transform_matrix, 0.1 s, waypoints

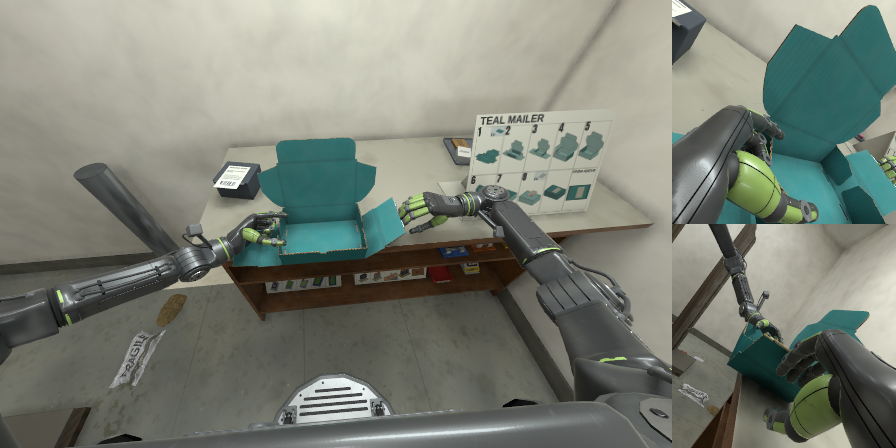R 492 -233 877, -1 70 -71, -2 71 70, 37, tips 15 21 124, 21 73 125, 4 73 125, -12 73 122, -28 75 109. L 500 111 885, 1 -98 -17, -100 -1 -1, 55, tips 20 1 125, 17 -94 126, 6 -44 73, -10 -40 65, -21 -40 58. Base. Head -4 49. Camera 99 -6 1352, 66 -5 -75, -7 -100 0
right matrix: -1.000 -0.020 -0.014 0.492 -0.024 0.712 0.702 -0.233 -0.004 0.702 -0.712 0.877; gripper: 0.037; thumb: 0.015 0.021 0.124; index: 0.021 0.073 0.125; middle: 0.004 0.073 0.125; ring: -0.012 0.073 0.122; little: -0.028 0.075 0.109
left matrix: -0.007 -1.000 0.014 0.500 -0.174 -0.012 -0.985 0.111 0.985 -0.009 -0.174 0.885; gripper: 0.055; thumb: 0.020 0.001 0.125; index: 0.017 -0.094 0.126; middle: 0.006 -0.044 0.073; ring: -0.010 -0.040 0.065; little: -0.021 -0.040 0.058
base: 0.000 0.000 0.000
head: -0.069 0.850

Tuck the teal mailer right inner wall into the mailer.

right matrix: -1.000 -0.019 -0.013 0.490 -0.022 0.712 0.702 -0.207 -0.004 0.702 -0.712 0.888; thumb: 0.014 0.021 0.124; middle: 0.004 0.072 0.125; little: -0.027 0.075 0.109
left matrix: 0.003 -1.000 0.012 0.500 -0.180 -0.013 -0.983 0.112 0.984 0.000 -0.181 0.880; gripper: 0.057; thumb: 0.015 0.001 0.124; index: 0.015 -0.096 0.126
head: -0.078 0.848
